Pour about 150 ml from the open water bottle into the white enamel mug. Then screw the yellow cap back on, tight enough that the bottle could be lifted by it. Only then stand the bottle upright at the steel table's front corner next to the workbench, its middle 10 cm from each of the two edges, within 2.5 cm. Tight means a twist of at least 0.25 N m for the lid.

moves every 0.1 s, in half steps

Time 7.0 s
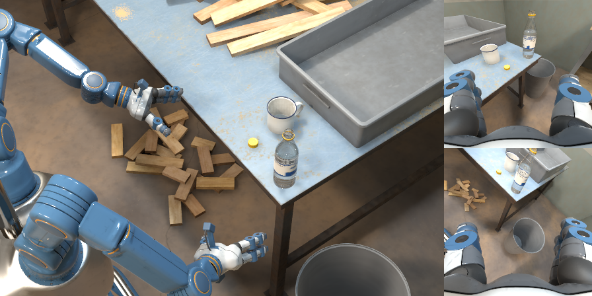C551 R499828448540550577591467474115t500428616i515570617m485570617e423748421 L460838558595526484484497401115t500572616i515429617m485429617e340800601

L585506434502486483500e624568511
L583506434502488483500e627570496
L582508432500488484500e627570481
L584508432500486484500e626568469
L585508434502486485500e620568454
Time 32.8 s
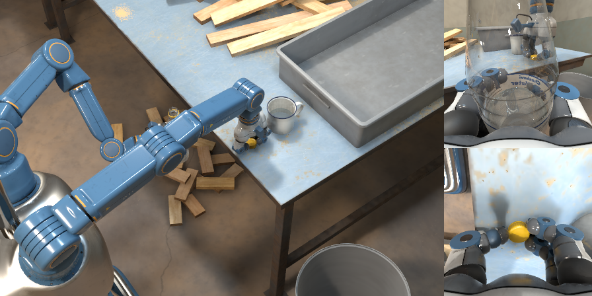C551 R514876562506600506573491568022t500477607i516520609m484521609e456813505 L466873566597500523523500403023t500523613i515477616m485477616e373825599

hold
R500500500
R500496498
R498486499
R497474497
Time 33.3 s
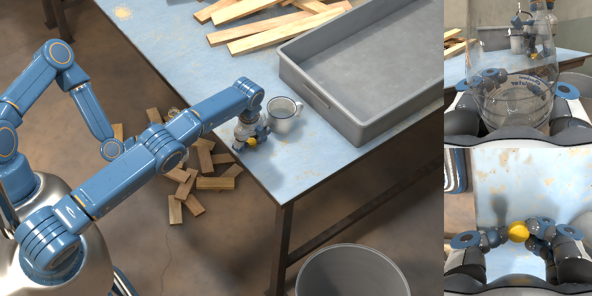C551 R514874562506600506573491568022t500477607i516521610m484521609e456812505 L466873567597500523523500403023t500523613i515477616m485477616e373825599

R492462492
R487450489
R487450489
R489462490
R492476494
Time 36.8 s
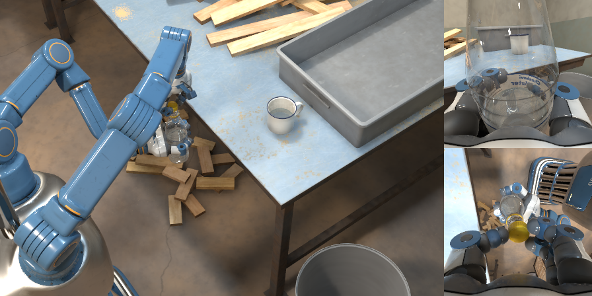C551 R459837565489599492421486440022t500477607i516521609m485521609e446774495 L466873566597500523523500403023t500523613i515477616m485477616e373825599

hold
hold
R500504500
R502510500
R502516500
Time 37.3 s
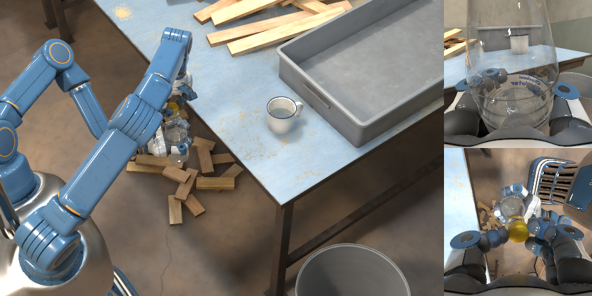C551 R460839565489599492421486441022t500477607i516521609m485521609e446775495 L466873567597500523523500403023t500523613i515477616m485477616e373825599

R500518500
R500516500
R500512500
hold
hold
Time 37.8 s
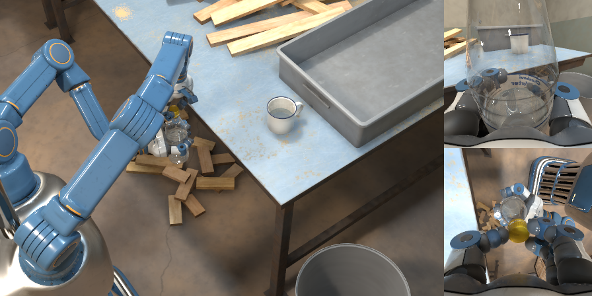C551 R460842566489599492421486441022t500477607i515521609m485521609e447776496 L466874567597500523523500403023t500523613i515477616m485477616e373826599

hold
Rt500501500i498498499m501498499
R500500498501500498500t500500501i500499500m500499500 Lt500489495i501510496m501510496
R500504498505500495500t500499500i500501500m500501500
R500506498506498492500t500498500i500502500m500502500
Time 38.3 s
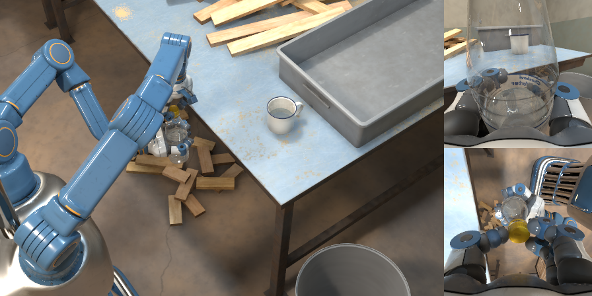C551 R460842565492599494421490440023t500476607i516521609m484522609e447775495 L466873566597500523523500403023t500523613i515478616m485478615e373826599

R500506498t500497500i500503500m500503500
R498504500501500498500t500496500i500503500m501503500
Rt500491500i500509500m501510500
Rt500493501m500508500
Rm500506500
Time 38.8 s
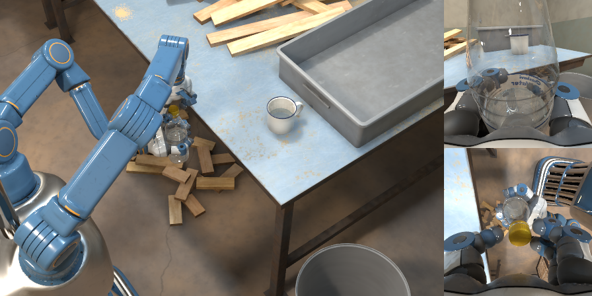C551 R460843565494600495421492440038t500469607i516529609m485530609e446774494 L466873566597500523523500403023t500523613i515478615m485478615e373825599

hold
Rt500502500i500497500m500497500
Rt500505500i500495500m500495500
hold
Rt500505500i500495500m500495500
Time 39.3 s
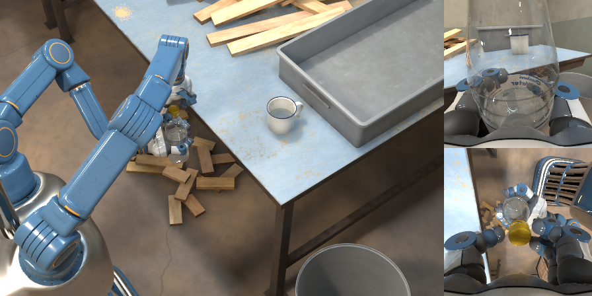C551 R460843566494600495421492440033t500472608i516527609m485527609e446774494 L466873567597500523523500403023t500523613i515478615m485478615e373825599

Rt500505500i500495500m500495500
Rt500505500i500495500m500495500
Rt500505500i500495500m500495500
Rt500505500i500495500m500495500
R500498498500504500500t500501500i500499500m500499500
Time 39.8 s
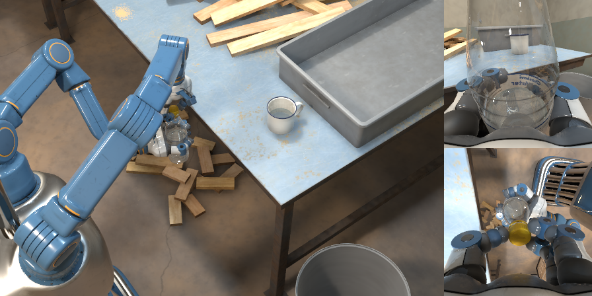C551 R460843566494600495421492440023t500477608i516522610m485522610e446774494 L466873567597500523523500403023t500523613i515478615m485478615e373825599

R500500498500520500500t500504497i499496497m500497497
R500502500500540500500t500508494i499493495m500493495
R500500500500568500500t500512492i499490494m500490494
R500500498500590500500t500510493i499491495
R499500496500598500500t500509494i499492496m501492496
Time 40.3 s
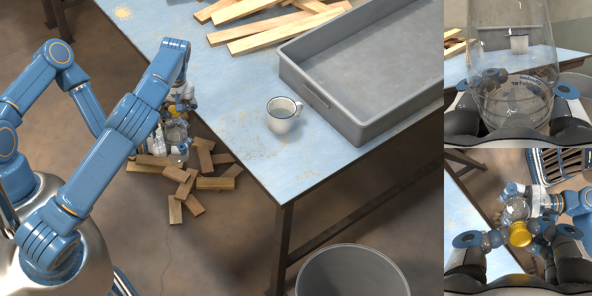C551 R460843565492600499400492495019t500479606i517520608m484521608e445772493 L466873566597500523523500403023t500523613i516478615m485478615e372825599

R500498498500600500500t500510494i498492496m501491496
R500498498500600500500
R498498499500600500500m501491495
R498498499500600500500
R498498499500600500500e467476502
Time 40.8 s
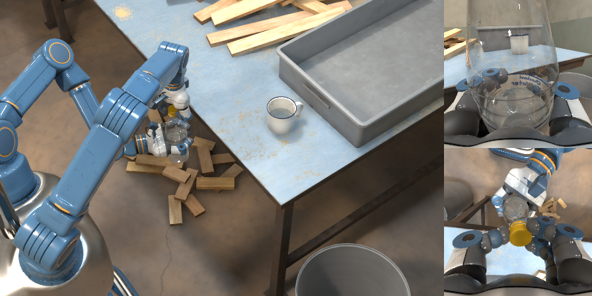C551 R460843565495600506439492579019t500479607i517520609m484521609e440766492 L466873567597500523523500403023t500523613i515478615m485478615e372825599

R498498499500600500500
R498498499500598500500
R498500499500598500500
R498500500500600500500
R498498500500600500500i496492495m502491495
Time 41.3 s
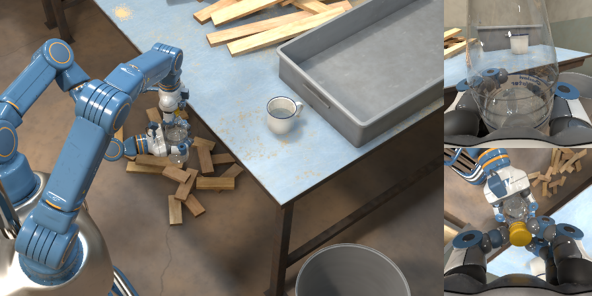C551 R459843565502600508529492595019t500479607i517519609m484521609e431761494 L466873567597500523523500403023t500523613i515478616m485478615e372825599

R498498500500600500500
R498498500500600500500
R498498500500598498500
R498500500500598500500
R500500500500600500500
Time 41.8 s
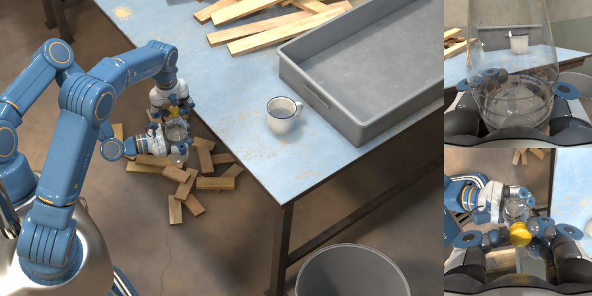C551 R459843565507600503591492540019t500479607i517519609m484521609e421761500 L466873567597501523523500403023t500523613i515478616m485478615e373825599

R500500500500600500500
R500498500500598500500
R500500500500600500500
R500500502500598498500
R500498502500584498500
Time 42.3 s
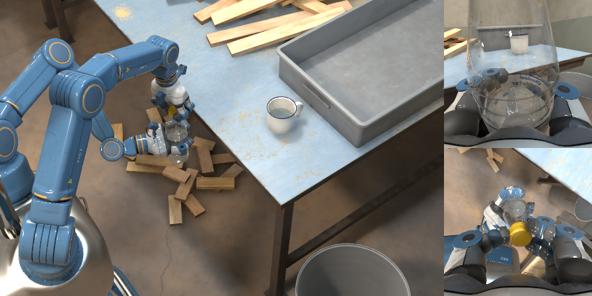C551 R459844565507600496586492449019t500479607i517519609m484521609e414764507 L466873566597501523523500403023t500523614i516478615m485478615e373825599

R500498500500570500500
R500498500500564500500i495492496m503491495e486514518
R502498500500564500500
R502500500500564500500
R502498500500564500500t500509494i491494496m502490494
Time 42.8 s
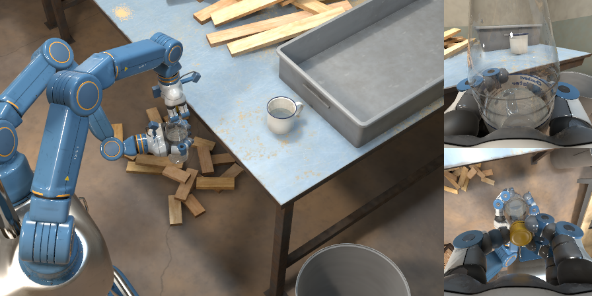C551 R459844566502600493533492406017t500479607i521517608m486521609e411768511 L466873566597501522522500402022t500523614i515479615m485479615e373825599

R501498498500564500500
R502498500500564500500
R500498498500552500500i489496497 Li500508496m500508496
R500500498500538500500
R500498498500522500500i490498498m500486492
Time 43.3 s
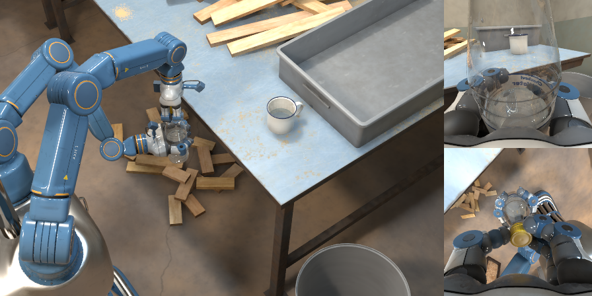C551 R460844566499600492488492401018t500480606i519515607m488525610e411771513 L466873566598500522522500402022t500523614i516479615m485479615e372825599

R500498500
hold
hold
Rt500507496i495499500m500488494
Rt500502499i498500500m500495498
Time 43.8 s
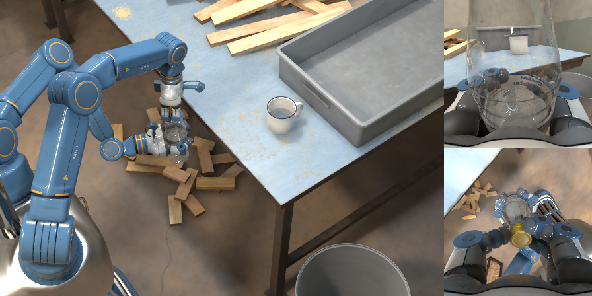C551 R460844566498600492487492401018t500479607i518515607m487525610e411771514 L466873566598500522522500402022t500523614i516479615m485479615e372825599

Rt500499500i500501500m501500500
Rt500499500i500502500m500501500
Rt500498500i500503500m500501500
Rt500498500i499503500m500502500
Rt500494500i499509500m499505499
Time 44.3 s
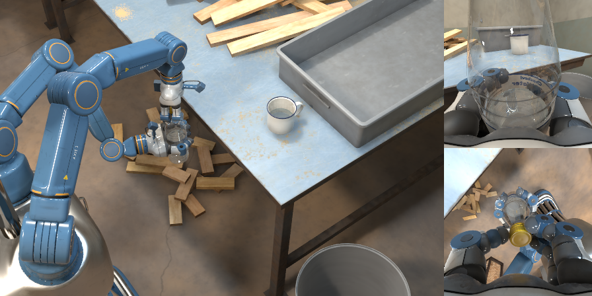C551 R460843566499600492486492401024t500476607i519517607m487528611e411771514 L466873567597500523523500403022t500523614i515479615m485479615e372826599

Rt500487500i498516501m498511499
Rt500484503i497525504m498514503
Ri497518504m498509502
Ri498510503m499504501
hold
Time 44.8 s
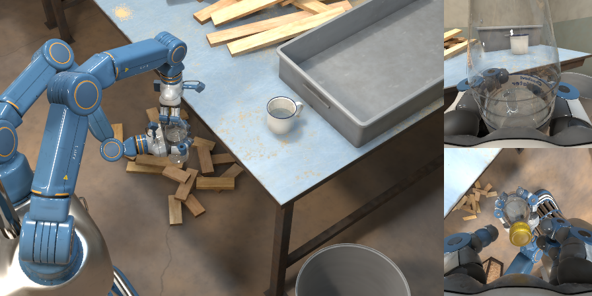C551 R460843566499600492486492401055t500461610i516538611m485539612e411771514 L466873566597500523523500403022t500523614i515479615m485479615e373825599

hold
hold
R500498498
R500490498
R500478498
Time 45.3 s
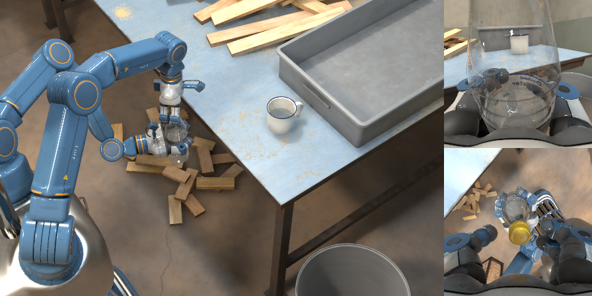C551 R460842566499600492486492401056t500460610i516539612m485538612e411770513 L466873566597500523523500403022t500523614i515479615m485479615e373825599

R502460491501498498500
R507448480503496497500
R518454456507492494500
R529468435510486491500 L500496498
R536476419512482491500 L503486497
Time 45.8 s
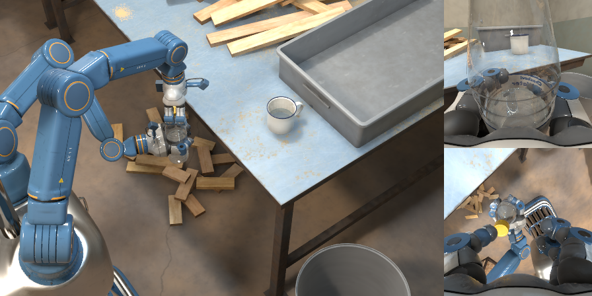C551 R465831554504600499495499400056t500460610i516539612m485538612e409760504 L466873566597500523523500403022t500523614i515479615m485479615e373825599

R540482410514482488500 L511472493500502500500
R543484405513482486500 L520448489500504500500
R541486407514482488500 L529426485500504500500
R541488407509484487500 L540420478500506502500
R543490407505486486500 L552426475500506502500
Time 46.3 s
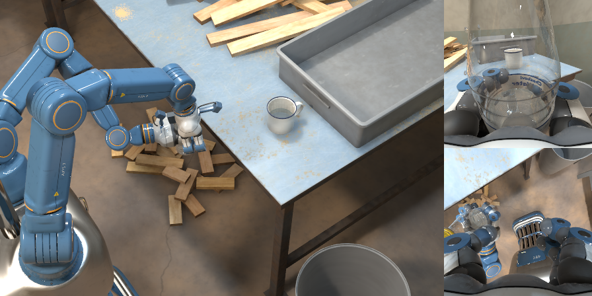C551 R475828531514598511510510401056t500460610i516539612m485538612e411746481 L473858563598500520520500402022t500523614i515479615m485479615e376814598

R543492409501488485500 L569442473500508500500
R546496410496490484500 L585458469500510500500
R548498410494490485500 L593470467500508500500
R545496408492492485500 L595480468500506500500
R545496408492492483500 L596490470
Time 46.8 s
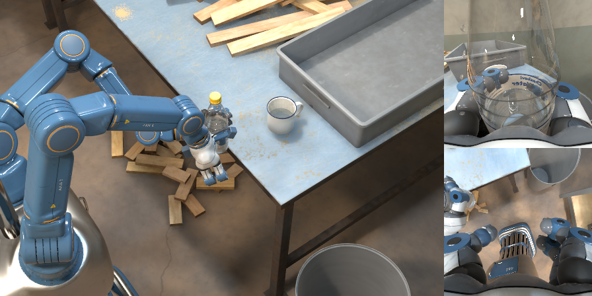C551 R489827503528595511523504403056t500460610i516539612m485539612e413741465 L499847554599499512512500401022t500523614i515479615m485479615e390809590

R546498410492492483500 L597498474500502502500
R545498408492492483500 L599504476
R545498408494492483500 L601506475
R546498410494492485500 L599506476
R546498410492492485500 L597508476
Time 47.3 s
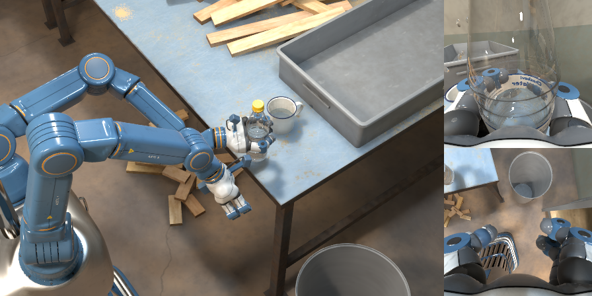C551 R502826478541591508531494405056t500460610i516539612m485539612e416740451 L527848547599500512512500401022t500523614i515479615m485479615e408816574

R544498413492494485500 L593510477
R538498421494494485500 L582510480
R527498442495496489500 L559514488500500500500
R517498467497498495500 L536520495
R509498485 L519524502
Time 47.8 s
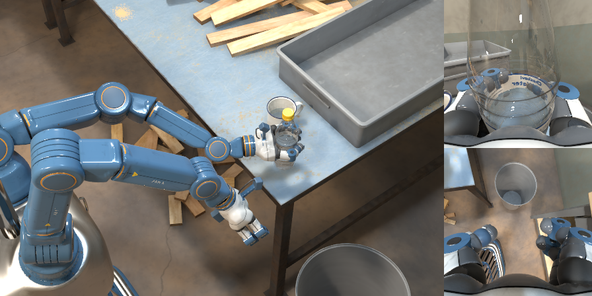C551 R510826462549587506534487407056t500460610i516539612m485539612e418741442 L544852543599500511511500401022t500523614i515479615m485479615e420826556

R501498496500500498500 L511522501
L507516502
L504508501
hold
hold
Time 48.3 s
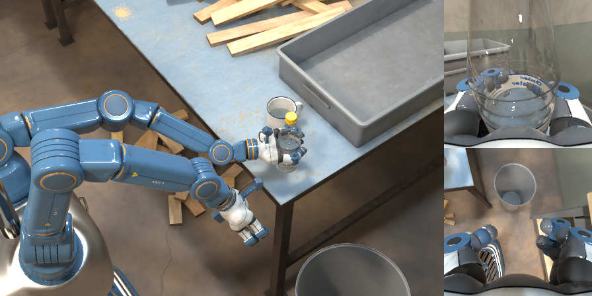C551 R511826461550586506534486407056t500460610i516539612m485539612e418741442 L546856543599500511511500401022t500523614i515479615m485479615e421830553

L498498500t500488494i499507496m500507497
hold
hold
hold
Lt500494497i500504498m500504498
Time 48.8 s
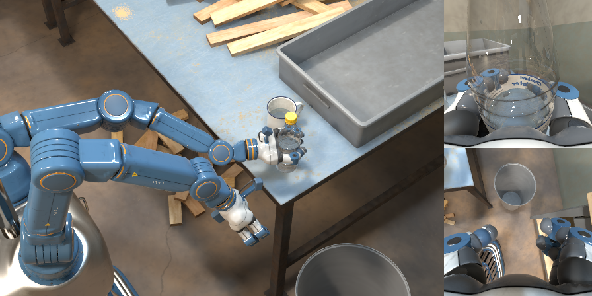C551 R510826461550586506534486407056t500460610i516539612m485539612e418741442 L546856543599500511511500401022t500523614i515479615m484479615e421830553

Lt500501500i500501500m500501500
Li500499500m500499500
Lt500501500i500499500m500499500
Lt500501500i500498500m500498500
Lt500501500i500498500m500498500
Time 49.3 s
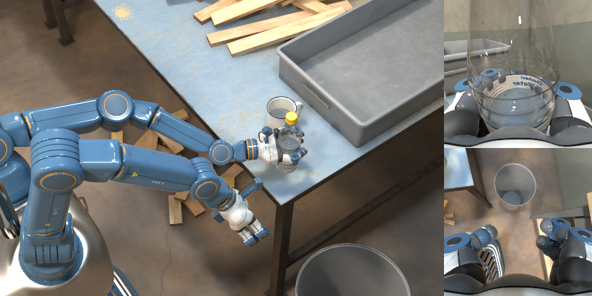C551 R510826461550586506534486407056t500460610i516539612m485539612e418741442 L546856543599500511511500401028t500527615i515476616m484476616e421830553

Lt500509501i500489501m500489501
Lt500518501i500482501m500482501
Lt500525500i501473500m501475500
Lt500525499i500477500m500477500
Lt500521500i500479500m500479500
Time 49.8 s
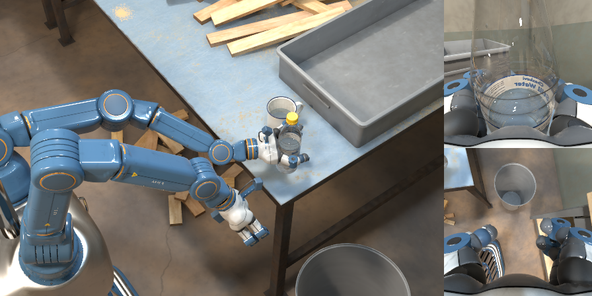C551 R510826461550586506534486407056t500460610i516539612m485539612e418741442 L546856543599500511511500401077t500551615i515452617m485453617e421829553

Lt500517500i500483500m500482500
Lt500516500i500481500m500481500
Lt500512500i500488501m500488501
hold
Li500496500m500495500
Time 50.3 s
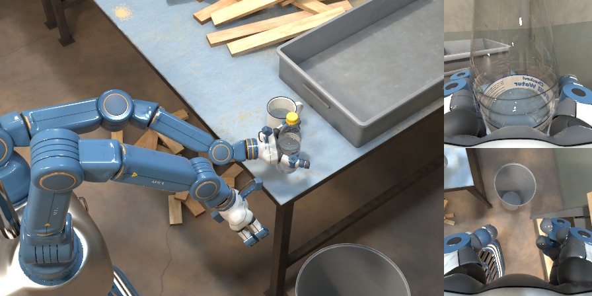C551 R510826461550586506534486407056t500460610i516539612m485539612e418741442 L546856543599500511511500401115t500571616i515432618m485432618e421829553

Lt500502500
hold
hold
hold
Lm500501500
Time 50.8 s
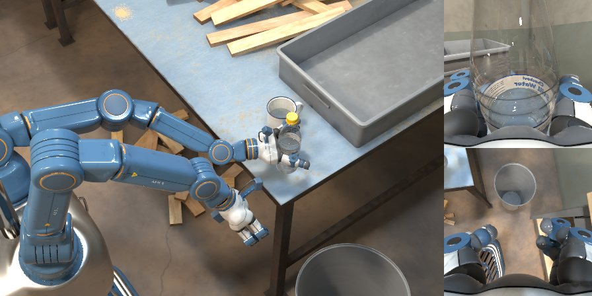C551 R510826461550586506534486407056t500460610i516539612m485539612e418741442 L546856543599500511511500401115t500572615i515429618m485429618e421829553

hold
hold
hold
L496498499
L487498499
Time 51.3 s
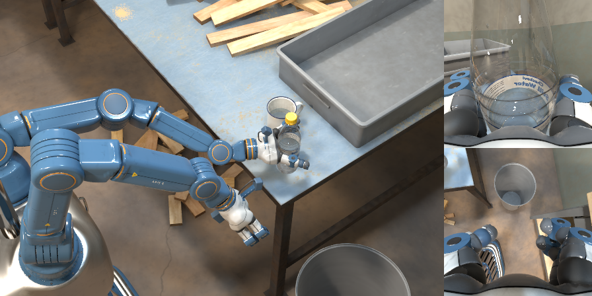C551 R510826461550586506534486407056t500460610i516539612m485539612e418741442 L546856543599500511511500401115t500572616i515429618m485430618e421829553

L472498497
L453496495
L441492494
L432492492
L432488492499500504500
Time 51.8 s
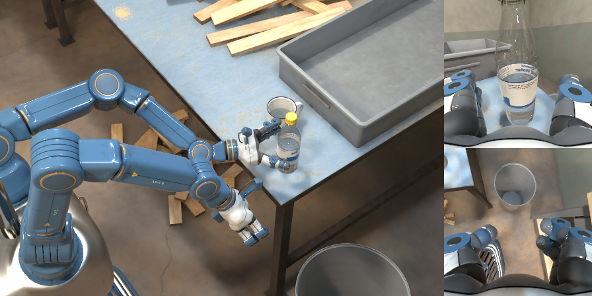C551 R510826461550586506534486407056t500460610i516539612m485539612e418741442 L530854541599501512512500401115t500572616i515429618m485430618e415823566

L438482493499500511500
L445472493498500519500
L449464494497500528500
L453458495496500532500
L455456493496502534500
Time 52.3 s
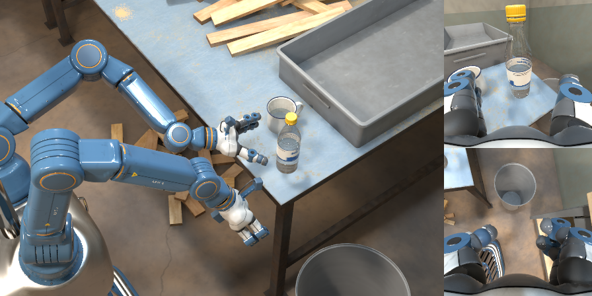C551 R510826461550586506534486407056t500460610i516539612m485539612e418741442 L516845540597523511511500401115t500572616i515429618m485430618e407802573

L455458493496502536500
L457458492496500534500
L466464494497500528500
L476476496498500519500
L487486497499500511500
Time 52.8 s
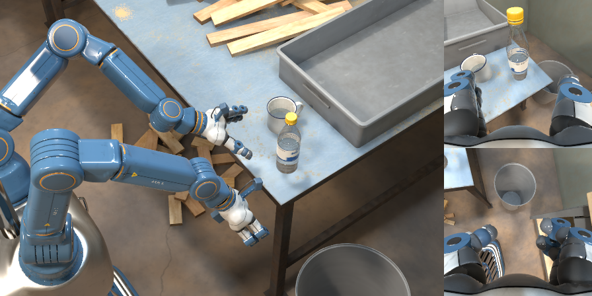C551 R510826461550586506534486407056t500460610i516539612m485539612e418741442 L507837539588546510511500401115t500572616i515429618m485430618e398779568

R500500500 L496494499
hold
hold
hold
hold
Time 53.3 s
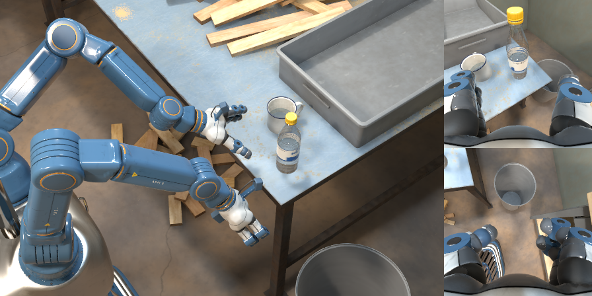C551 R510826461550586506534486407056t500460610i516539612m485539612e418741442 L506836539588547510511500401115t500572616i515429618m485430618e398778568

hold
hold
hold
hold
hold
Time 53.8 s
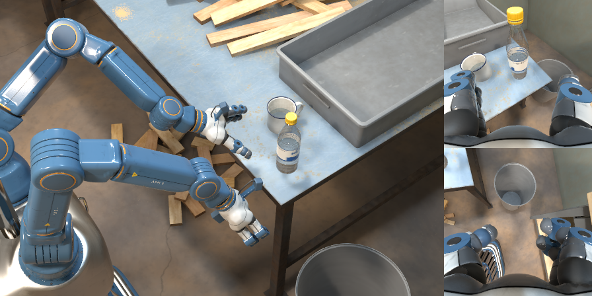C551 R510826461550586506534486407056t500460610i516539612m485539612e418741442 L506836539588547510511500401115t500572616i515429618m485430618e398778568

hold
hold
hold
hold
hold
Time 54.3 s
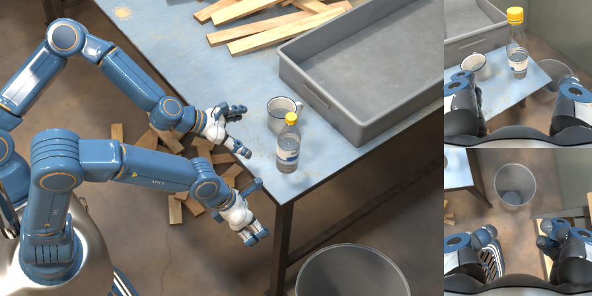C551 R510826461550586506534486407056t500460610i516539612m485539612e418741442 L506836539588547510511500401115t500572616i515429618m485430618e398778568

done
